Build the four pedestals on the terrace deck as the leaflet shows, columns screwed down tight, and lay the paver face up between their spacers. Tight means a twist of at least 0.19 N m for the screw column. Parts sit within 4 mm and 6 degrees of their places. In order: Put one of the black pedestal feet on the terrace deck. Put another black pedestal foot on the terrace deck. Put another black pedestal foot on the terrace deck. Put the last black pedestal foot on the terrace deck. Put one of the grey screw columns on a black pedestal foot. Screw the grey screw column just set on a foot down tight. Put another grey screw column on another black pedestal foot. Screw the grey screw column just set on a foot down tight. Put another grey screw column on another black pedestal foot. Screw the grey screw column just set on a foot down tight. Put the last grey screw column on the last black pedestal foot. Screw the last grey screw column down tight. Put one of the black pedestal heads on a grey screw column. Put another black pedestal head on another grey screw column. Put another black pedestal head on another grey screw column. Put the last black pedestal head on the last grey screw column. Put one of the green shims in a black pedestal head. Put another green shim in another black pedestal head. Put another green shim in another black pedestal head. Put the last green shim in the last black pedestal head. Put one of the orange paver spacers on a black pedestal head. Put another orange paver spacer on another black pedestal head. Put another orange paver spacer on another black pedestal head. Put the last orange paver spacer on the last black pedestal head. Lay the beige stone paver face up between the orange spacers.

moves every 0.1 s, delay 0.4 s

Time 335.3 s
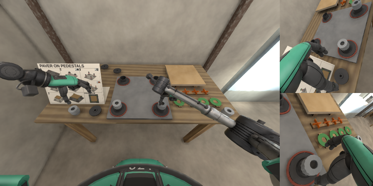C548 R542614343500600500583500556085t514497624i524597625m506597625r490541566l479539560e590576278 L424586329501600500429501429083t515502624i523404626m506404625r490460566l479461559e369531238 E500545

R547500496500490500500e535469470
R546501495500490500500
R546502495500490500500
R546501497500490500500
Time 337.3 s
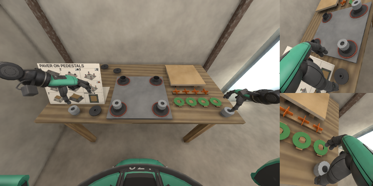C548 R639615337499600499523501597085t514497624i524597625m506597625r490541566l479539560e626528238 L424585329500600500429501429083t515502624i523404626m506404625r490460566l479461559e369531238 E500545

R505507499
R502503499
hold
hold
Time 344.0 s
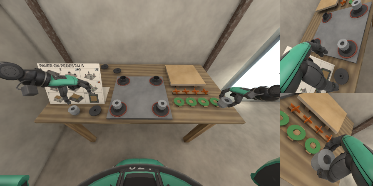C548 R628612339500600500488500599050t515515624i524579625m506580625r489543556l478542551e626529239 L424585329500600500429500429083t515502624i523404626m506404625r490460566l479461559e369531238 E500545

R465492508500489501500
R470494506500490501500
R474494505500492500500
R478496504500493500500
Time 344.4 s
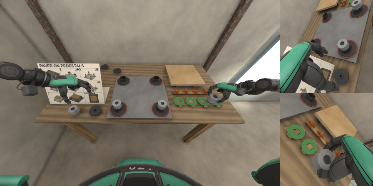C548 R611607343500600500469500595050t515515624i524579625m506580625r489543556l478542551e626533241 L424585329500600500429500429083t515502624i523404626m506404625r490460566l479461559e369531238 E500545

R483497504500495500500
R489497502500496500500e499502505
R492498501
R496498501
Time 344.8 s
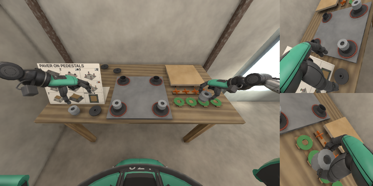C548 R598605346500600500456500590050t515515624i524579625m506580625r489543556l478542551e625538244 L424585329500600500429500429083t515502624i523404626m506404625r490460566l479461559e369531238 E500545

Rt501533491i499482497r500501500
hold
hold
B502499504
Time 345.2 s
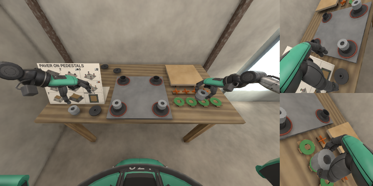C548 R594604347500600500452500588050t515515624i524579625m506580625r489543556l478542551e625540246 L424585328500600500429500429083t515502624i523404626m506404625r490460566l479461559e369531238 E500545

R500500500500499500500 B507497514
B514494529
B522492543
B529490555
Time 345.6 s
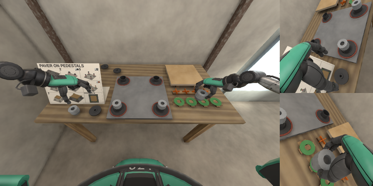C548 R593604347500600500452500588049t514515624i525579625m506580625r490543556l478542551e625540246 L424585328500600500429500429083t515502624i523404626m506404625r490460566l479461559e369531238 E500545

B533488564
Rt504533491i498483497 B536487571
B537487573
B536488571
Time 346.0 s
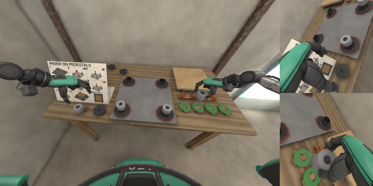C548 R593604347500600500451500587049t514515624i525579625m506580625r490543556l478542551e624541243 L424585329500600501429501429083t515502624i523404626m506404625r490460566l479461559e369531240 E500545

B534488566
B530489558
B524491547
B516494533
